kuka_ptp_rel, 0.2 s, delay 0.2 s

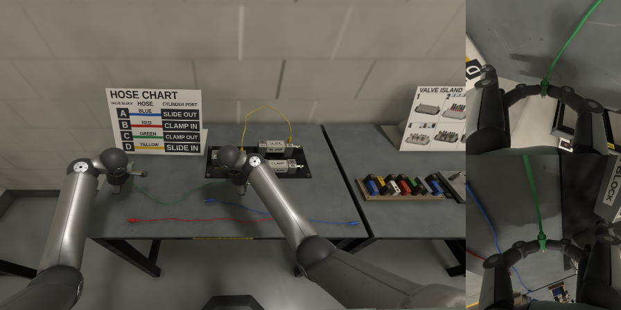R joints 26 -3 -28 82 -41 -106 77, 570 -64 48, 21 -28 -94, 96 -15 25, 7, tips 0 -14 129, 23 88 141, 0 10 131, -23 79 144. L joints 17 23 4 90 -61 -89 53, 584 435 59, 28 38 -88, -96 6 -28, 6, tips 0 14 130, 23 -84 143, 0 -10 131, -23 -76 145. Torso joints 847. Base. Camera 134 0 720, 66 -2 -75, -3 -100 0

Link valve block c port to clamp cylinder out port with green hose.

R: PTP_REL {A1 -1.15, A2 0.89, A3 0.61, A4 3.48, A5 0.53, A6 0.86, A7 1.24}
R: GRIP(0.0)
R: SET_index({index_x 0.0, index_y -4.4, index_z 2.5})
L: PTP_REL {A1 -1.45, A2 1.15, A3 -0.76, A4 3.21, A5 0.67, A6 2.30, A7 1.13}
L: GRIP(0.0)
